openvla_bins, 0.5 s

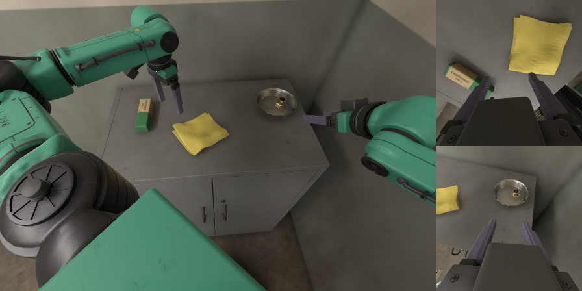R 260 -76 522, -17 -19 97, 97 -19 13, 50. L -150 -131 629, 0 59 81, 75 53 -39, 75. Camera 547, 0 -59 -81

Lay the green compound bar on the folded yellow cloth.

128 128 128 128 128 128 160 92 119 130 127 90 73 230
